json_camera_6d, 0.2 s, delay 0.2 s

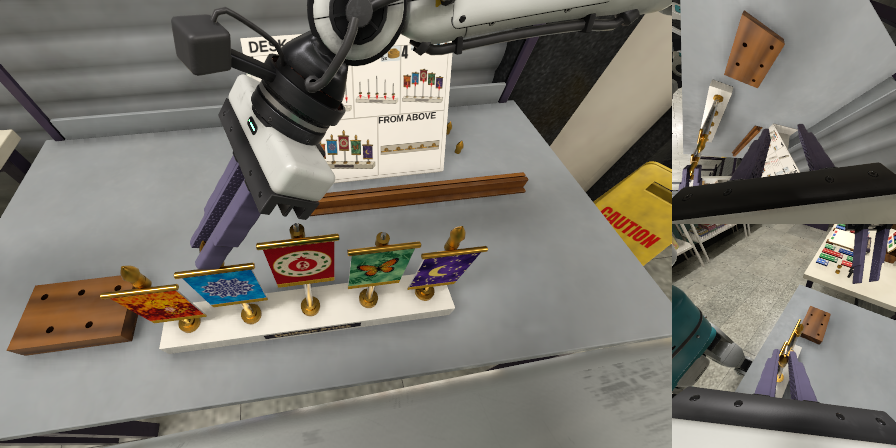R -137 26 335, -58 67 47, -43 -74 52, 17. L -472 -36 372, 45 2 89, -75 -54 38, 51. Base. Head -10 55. Camera 547, 0 -57 -82
{"right": {"position": [-0.137, 0.026, 0.335], "rotation": [-0.692, -0.095, -0.716, -0.431, -0.740, 0.516], "gripper": 0.017}, "left": {"position": [-0.472, -0.036, 0.372], "rotation": [-0.491, 0.840, 0.231, -0.747, -0.542, 0.384], "gripper": 0.051}, "base": [0.000, 0.000, 0.000], "head": [-0.172, 0.960]}

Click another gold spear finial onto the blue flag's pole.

{"right": {"position": [-0.137, 0.025, 0.339], "rotation": [-0.693, -0.095, -0.714, -0.431, -0.740, 0.517], "gripper": 0.001}, "left": {"position": [-0.472, -0.036, 0.372], "rotation": [-0.491, 0.840, 0.231, -0.748, -0.542, 0.384], "gripper": 0.051}, "base": [0.000, 0.000, 0.000], "head": [-0.172, 0.960]}
